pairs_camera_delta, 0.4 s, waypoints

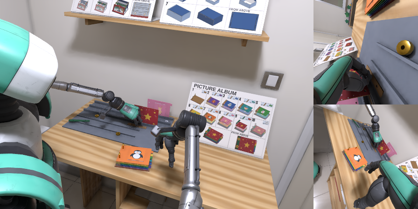R 30 179 782, -8 90 44, -39 -43 81, 86, tips 15 -4 124, 24 97 126, 6 97 125, -10 41 66, -21 39 60. L -111 101 1218, 29 53 79, -84 -25 48, 0, tips 14 -45 123, 24 -49 125, 6 -52 124, -10 -43 56, -22 -42 51. Base. Camera 679, 8 -89 -45

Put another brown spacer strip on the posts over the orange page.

R: position x=+0 y=+0 z=+0 grip=-1 thumb thumb_x=+0 thumb_y=+0 thumb_z=+0 index index_x=+0 index_y=+0 index_z=+0 middle middle_x=+0 middle_y=+0 middle_z=+0 ring ring_x=+0 ring_y=+0 ring_z=+0 little little_x=+1 little_y=+0 little_z=+0 | L: position x=+1 y=+5 z=-1 rotation rx=+0.0 ry=-0.1 rz=+0.1 grip=+1 thumb thumb_x=+2 thumb_y=-13 thumb_z=-5 index index_x=-2 index_y=+7 index_z=-3 middle middle_x=-1 middle_y=+5 middle_z=-3 ring ring_x=+0 ring_y=+0 ring_z=+0 little little_x=+1 little_y=+0 little_z=+1 | base forward=+0 left=+0 turn_left=+0.0
